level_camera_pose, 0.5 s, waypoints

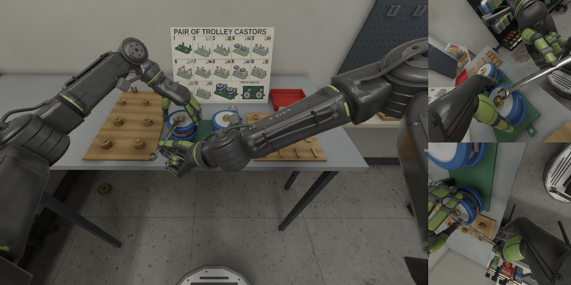R -137 372 318, -91 0 42, 3 100 5, 0, tips 15 39 124, 23 53 126, 7 53 125, -10 42 56, -22 42 51. L -110 394 451, 1 100 0, -98 1 18, 95, tips 15 6 125, 21 -104 125, 4 -104 126, -12 -102 121, -28 -101 104. Base. Head 0 48. Camera 494, 0 75 67, 100 0 0
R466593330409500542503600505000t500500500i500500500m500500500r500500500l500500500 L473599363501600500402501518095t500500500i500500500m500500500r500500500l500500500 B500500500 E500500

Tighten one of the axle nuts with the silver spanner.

R467594330409502542505600504000t502519492i498488495m498491495r500499501 L473599363501600500402501518082t500499501i500504501m500502500r500503500l500502501 E501499
